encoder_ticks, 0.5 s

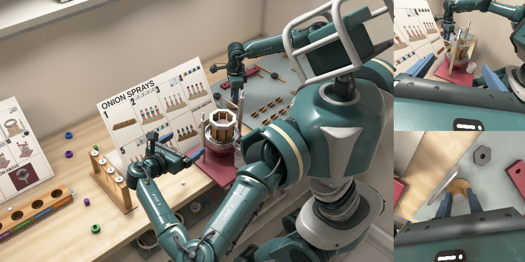R joints 92 25 -104 78 -86 78 -4, 533 -125 54, 0 0 -100, 83 -56 0, 34. L joints 131 113 -134 119 -30 65 -82, 327 282 203, 25 -95 -21, -97 -25 0, 109. Torso joints 396. Base. Camera -398 806 1057, 58 -46 -67, -64 -77 -3
3093,2337,866,2939,1075,2931,2003,34,3539,3332,519,3399,1708,2789,1117,109,396,0,0,2048

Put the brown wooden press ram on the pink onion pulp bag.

3089,2334,864,2937,1072,2926,2004,37,3539,3332,519,3399,1708,2789,1117,109,396,0,0,2048
